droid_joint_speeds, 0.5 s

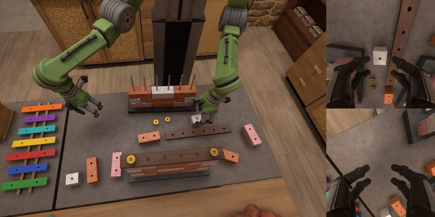R joints 40 -19 68 41 46 -118 -71, 384 -419 109, -2 14 -99, 33 94 13, 48, tips 18 -32 147, 18 32 146, -18 33 147, -18 -32 147. L joints -16 -23 47 70 45 -110 -120, 414 61 78, 1 -17 -99, 99 14 -1, 48, tips 19 32 147, 18 -32 146, -18 -32 146, -18 32 146. Torso joints 829. Base. Camera 752 -137 782, -48 5 -88, 5 100 2

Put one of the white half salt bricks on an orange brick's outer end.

[0.00, 0.01, -0.01, 0.00, 0.00, 0.00, 0.00, 0.62, 0.000, 0.000, 0.000, 0.000, 0.000, 0.000, 0.000, 0.000, 0.000, 0.000, 0.000, 0.000, 0.00, 0.01, -0.01, -0.01, -0.01, 0.01, -0.01, 0.62, 0.000, 0.000, 0.000, 0.000, 0.000, 0.000, 0.000, 0.000, 0.000, 0.000, 0.000, 0.000, 0.000, 0.000, 0.000, 0.000]
